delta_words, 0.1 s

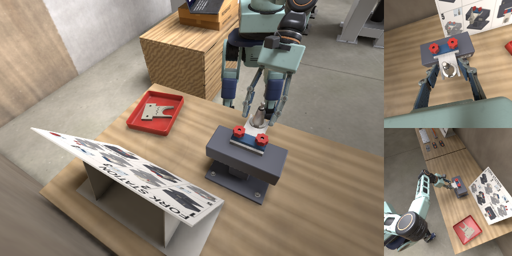R 158 401 381, -31 79 -53, -87 0 50, 60. Camera 579, -5 76 65, 100 7 0

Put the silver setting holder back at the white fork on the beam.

R down 1 open 3
